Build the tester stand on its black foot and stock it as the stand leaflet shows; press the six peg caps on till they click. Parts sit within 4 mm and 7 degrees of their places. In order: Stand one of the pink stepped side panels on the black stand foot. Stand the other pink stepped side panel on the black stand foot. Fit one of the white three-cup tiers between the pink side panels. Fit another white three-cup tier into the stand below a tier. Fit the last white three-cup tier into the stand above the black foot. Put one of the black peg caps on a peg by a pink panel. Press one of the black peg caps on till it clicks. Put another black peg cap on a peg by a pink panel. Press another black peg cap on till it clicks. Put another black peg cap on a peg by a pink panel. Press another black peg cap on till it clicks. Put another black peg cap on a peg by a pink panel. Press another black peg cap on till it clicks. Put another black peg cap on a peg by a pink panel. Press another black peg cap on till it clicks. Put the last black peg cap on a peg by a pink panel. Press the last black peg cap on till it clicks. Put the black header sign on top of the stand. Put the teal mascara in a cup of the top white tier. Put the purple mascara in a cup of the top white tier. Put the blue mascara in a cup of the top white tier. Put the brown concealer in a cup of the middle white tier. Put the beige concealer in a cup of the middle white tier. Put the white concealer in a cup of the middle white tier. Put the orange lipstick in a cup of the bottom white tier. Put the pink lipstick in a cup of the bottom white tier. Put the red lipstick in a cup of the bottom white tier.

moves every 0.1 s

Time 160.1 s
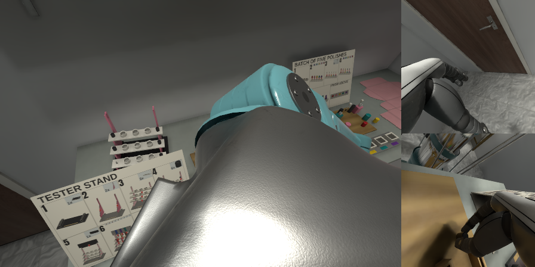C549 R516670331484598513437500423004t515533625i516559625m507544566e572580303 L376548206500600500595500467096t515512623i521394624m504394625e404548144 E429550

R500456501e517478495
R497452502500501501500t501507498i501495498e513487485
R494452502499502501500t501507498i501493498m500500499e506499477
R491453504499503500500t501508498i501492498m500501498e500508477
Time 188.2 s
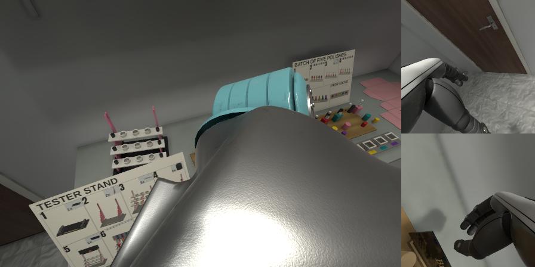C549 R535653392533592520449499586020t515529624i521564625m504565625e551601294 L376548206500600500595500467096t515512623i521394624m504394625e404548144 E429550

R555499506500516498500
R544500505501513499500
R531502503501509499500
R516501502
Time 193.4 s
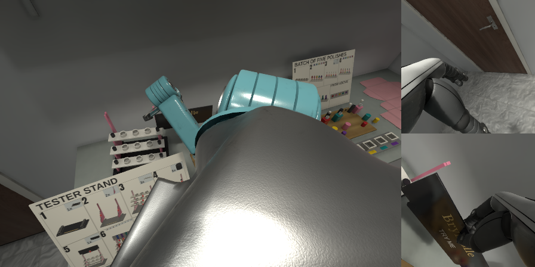C549 R473621380539591511475499597000t516540624i522552626m504554625e504608307 L376548206500600500595500467096t515512623i521394624m504394625e404548144 E429550

R448479496
R448480498500501500500t503517494i497488495m500494497
R449481501500502500500
R449480504500502501500
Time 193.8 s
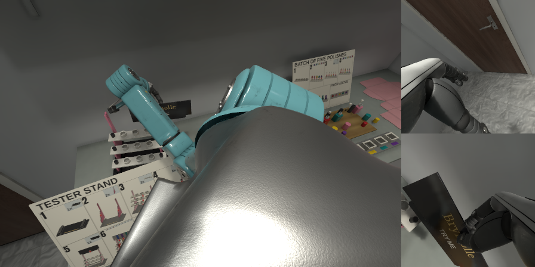C549 R454614379540591510477500597000t516540624i520553626m504553625e489603312 L376548206500600500595500467096t515512623i521394624m504394625e404548144 E429550

R449479509500502501500
R449480514
R449484516500501500500
R451491516500502500500
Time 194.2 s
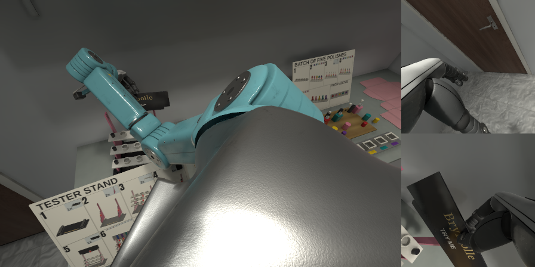C549 R432606385540591508480500598000t516540624i520553626m504553625e471590318 L376548206500600500595500467096t515512623i521394624m504394625e404548144 E429550

R463501512
R478509507
R491509502
hold
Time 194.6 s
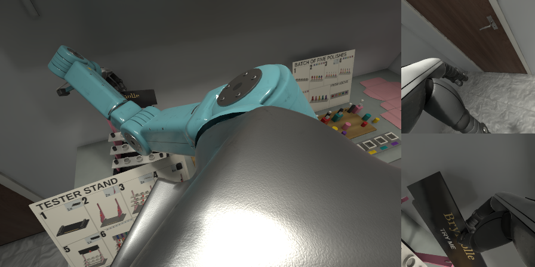C549 R421607388541591507482500598000t516540624i520553626m504553625e464582320 L376548206500600500595500467096t515512623i521394624m504394625e404548144 E429550

hold
R499500500500500501500t502516493i500486494
hold
R500500500
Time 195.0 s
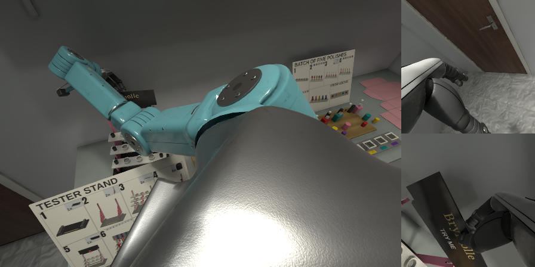C549 R421607388540591508481500598000t515540624i520553626m504553625e464582320 L376548206500600500595500467096t515512623i521394624m504394625e404548144 E429550

R500501499501498500500
R500504498502495501500
R500507497503494501500
R502508497503495501500
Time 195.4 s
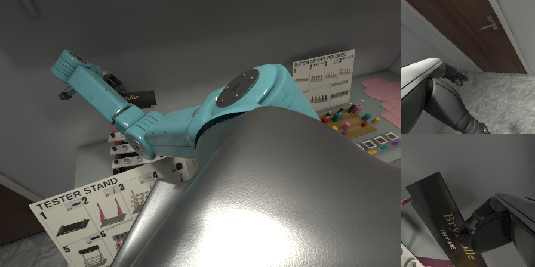C549 R421609387538592512476497597000t515540624i520553626m504553625e466585318 L376548206500600500595500467096t515512623i521394624m504394625e404548144 E429550

R502507498502497501500
R501506499
hold
R500502500
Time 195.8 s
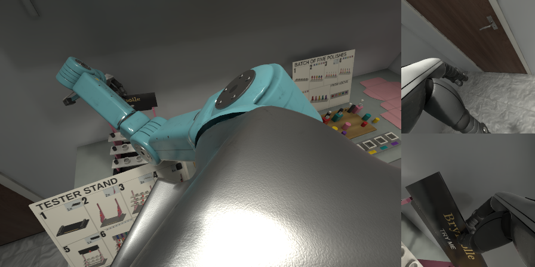C549 R421611387537592515473495596000t515540624i520553626m504553625e468588317 L376548206500600500595500467096t515512623i521394624m504394625e404548144 E429550

hold
hold
hold
R500500500501500499500
R499501501501501499500
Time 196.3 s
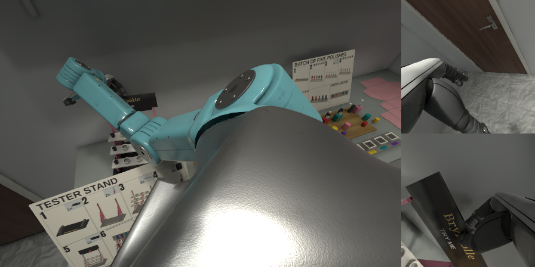C549 R421612387537592515473495596000t515540624i520553626m504553625e468588317 L376548206500600500595500467096t515512623i521394624m504394625e404548144 E429550

R499501501501501499500
hold
hold
R501499500
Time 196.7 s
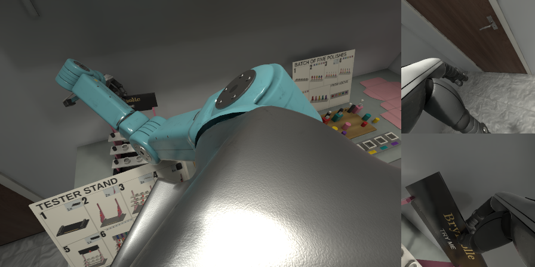C549 R421612387538591516474494596000t515540624i520553626m504553625e468588317 L376548206500600500595500467096t515512623i521394624m504394625e404548144 E429550

R501500500t501516494m500495498
R501503501
R500506501
R500510500
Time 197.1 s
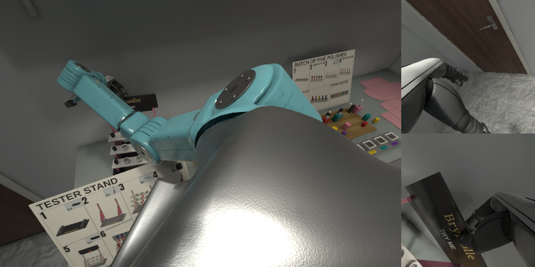C549 R421614388538591516474494596000t515540624i520552625m503553625e468588317 L376548206500600500595500467096t515512623i521394624m504394625e404548144 E429550

R499513499
R500516499e507503504
R500516499e509503507
R501510500e506502505
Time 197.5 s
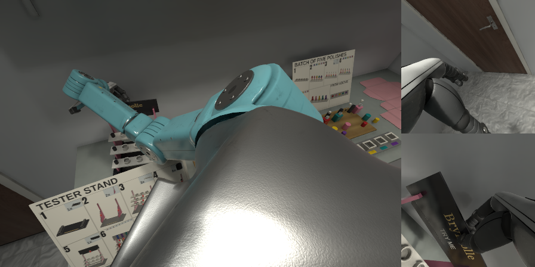C549 R421620387539591516474494596000t515540624i520553626m503553625e470589318 L376548206500600500595500467096t515512623i521394624m504394625e404548144 E429550

R500504500500500501500e502501502
R500500500
hold
hold
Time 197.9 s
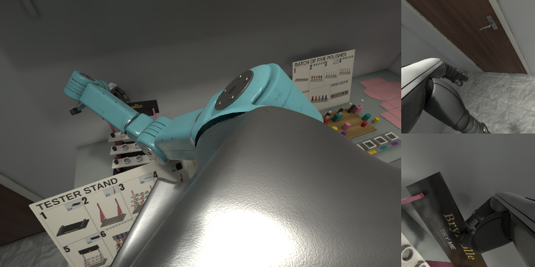C549 R421620387538591516474494596000t515540624i520552625m503553625e471590319 L376548206500600500595500467096t515512623i521394624m504394625e404548144 E429550

Rt501508497i500493497m501498499
Rt499500500i500499500m500499500
Rt500499500i500501500m500501500
Rt500499500i500502500m500502500
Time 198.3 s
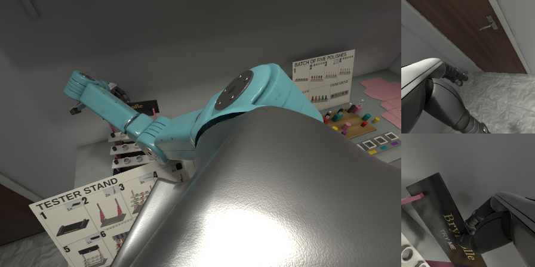C549 R421620387538591516474494596001t515538624i520554626m503554625e471590319 L376548206500600500595500467096t515512623i521394624m504394625e404548144 E429550

Rt500499500i500502500m500503500
Rt500498500i500503500m500503500
Rt500492500i500509500m500509500
Rt500487500i500513500m500513500
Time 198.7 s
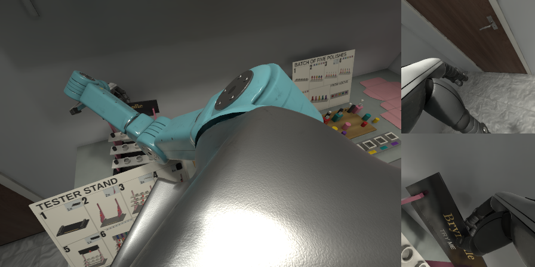C549 R421620387538591516474494596012t514533624i520560626m504560625e471590319 L376548206500600500595500467096t515512623i521394624m504394625e404548144 E429550

Rt501490500i501511500
hold
hold
Rt500499500
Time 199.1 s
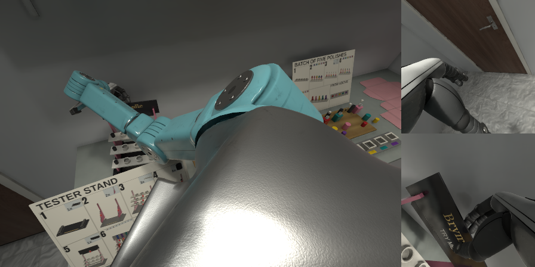C549 R421620387538591516474494596028t515525624i521569626m504569625e471590319 L376548206500600500595500467096t515512623i521394624m504394625e404548144 E429550

hold
hold
R500496500
R499488500
R502480501
